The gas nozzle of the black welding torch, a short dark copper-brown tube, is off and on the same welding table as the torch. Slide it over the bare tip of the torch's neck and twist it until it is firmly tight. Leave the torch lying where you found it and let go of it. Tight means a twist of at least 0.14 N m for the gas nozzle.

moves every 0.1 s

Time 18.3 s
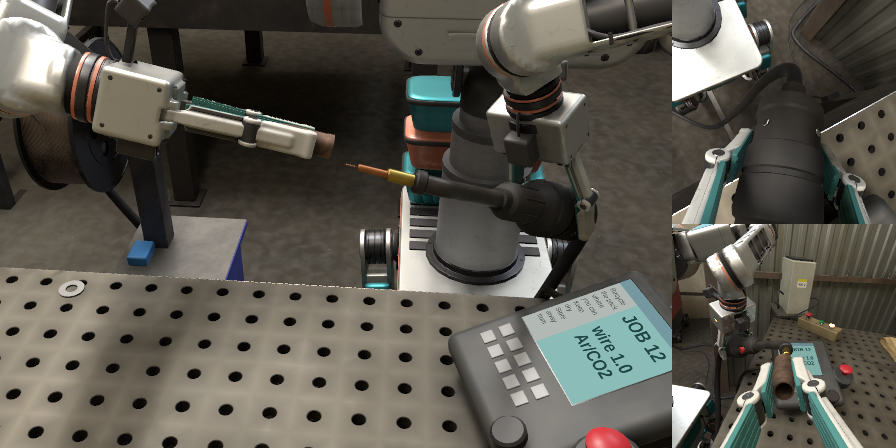C534 R488578406596528499508469405020e424534487 L568626442532594509571483432071e628541432

R507511496489496499500
R510513495486496499500
R514512497484495499500
R518509499484496500500
R521506500483496500500
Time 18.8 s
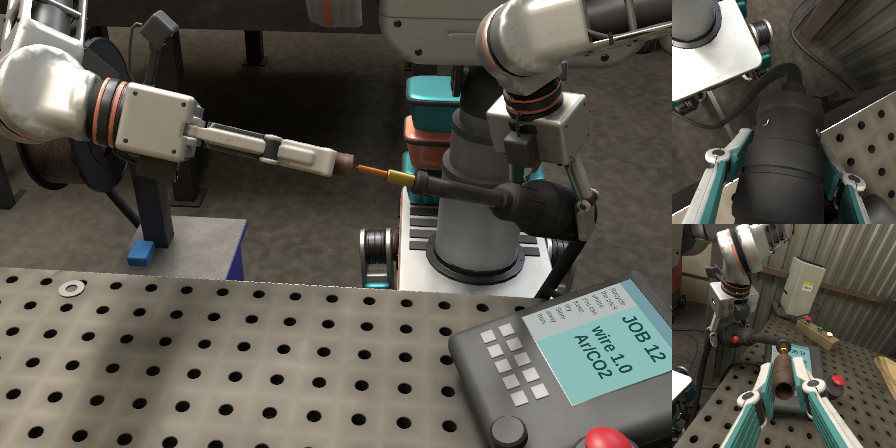C534 R492583404596527500513453413020e424538484 L568626442532594509571483432071e628541432

R521505501484496500500e495512500
R517504501486496500500
R512503500489497500500
R508501501
hold
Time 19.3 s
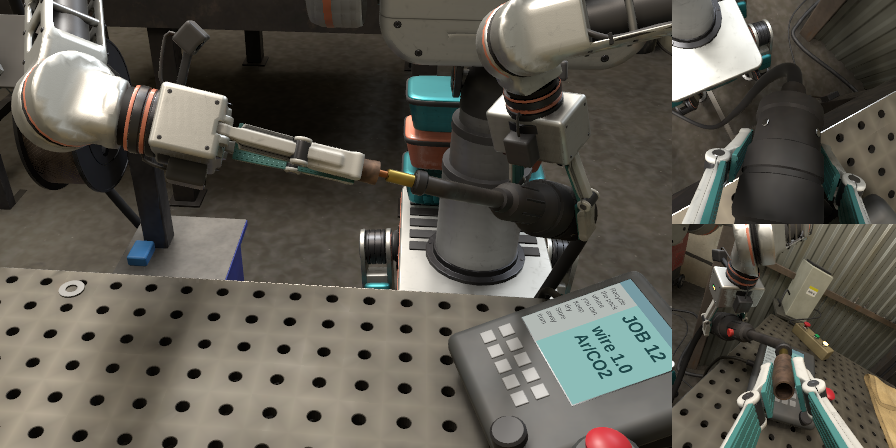C534 R499585404596527500517437424020e423541484 L568626442532594509571483432071e628541432

R502500501
hold
hold
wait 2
R501499501
R503500501
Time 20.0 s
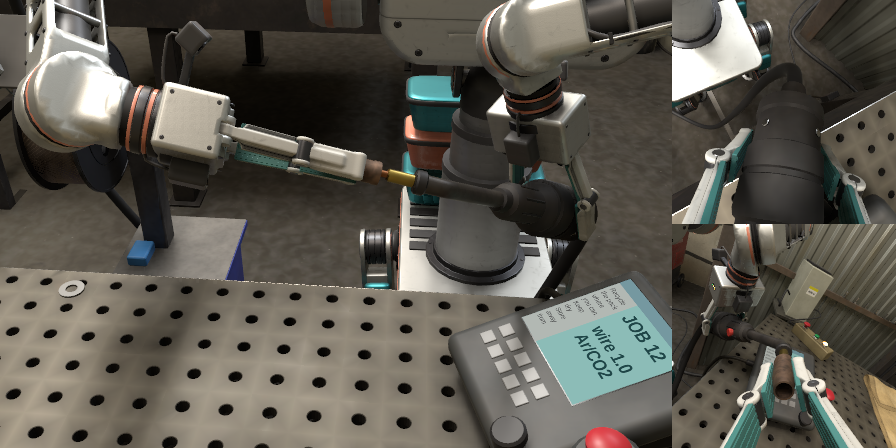C534 R499585404596527500517437424020e423541484 L568626442532594509571483432071e628541432

R505500501
R507500501
R507501501
R507501501
R507502500
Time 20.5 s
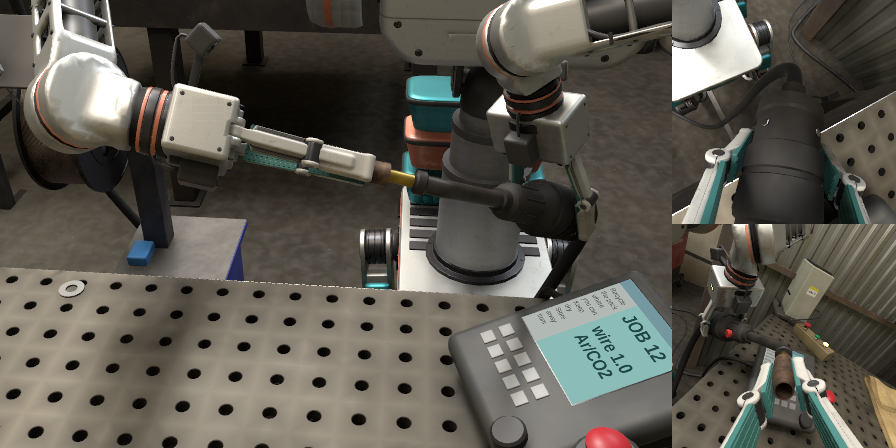C534 R501585404596527500517437424020e424541483 L568626442532594509571483432071e628541432

R508501500
R508501501
R507501501
R507502501
R507502501
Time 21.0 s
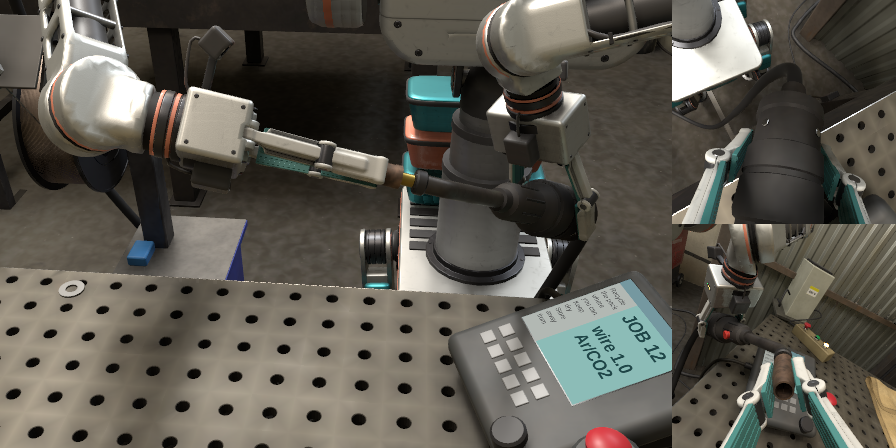C534 R504586404596527500517437424020e424541482 L568626442532594509571483432071e628541432

R507502501
R507501501
R507501501
R508501501
R508501501
